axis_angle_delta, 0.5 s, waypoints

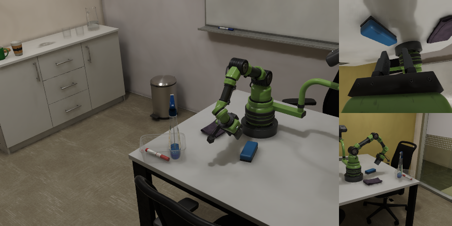R 265 33 116, -58 3 -81, -10 -99 4, 32. Camera 1471 820 960, -64 -62 -46, -67 74 -6

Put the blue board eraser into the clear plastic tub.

position: 0.3 5.2 -1.6; rotation: 0.06 0.26 0.96 20.3; gripper: 8.5
